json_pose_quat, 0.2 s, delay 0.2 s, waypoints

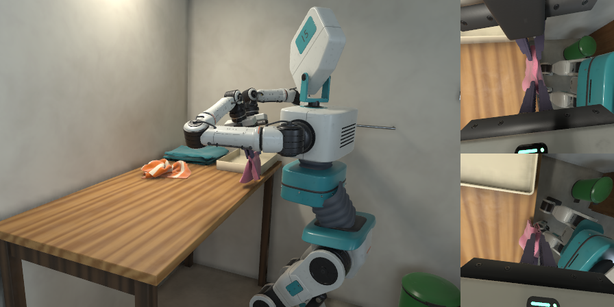R 352 -92 942, -28 14 -95, -95 -21 25, 12. L 339 -12 944, -19 -29 -94, -94 -21 25, 8. Base. Camera -400 1242 1290, 54 -81 -23, -82 -56 4
{"right": {"position": [0.352, -0.092, 0.942], "rotation": [0.035, 0.761, -0.628, -0.157], "gripper": 0.012}, "left": {"position": [0.339, -0.012, 0.944], "rotation": [0.174, 0.777, -0.604, 0.013], "gripper": 0.008}, "base": [0.000, 0.000, 0.000]}

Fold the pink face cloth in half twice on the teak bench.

{"right": {"position": [0.322, -0.101, 0.937], "rotation": [0.048, 0.758, -0.627, -0.172], "gripper": 0.007}, "left": {"position": [0.308, -0.020, 0.939], "rotation": [0.188, 0.778, -0.600, 0.002], "gripper": 0.005}, "base": [0.001, 0.000, 0.000]}
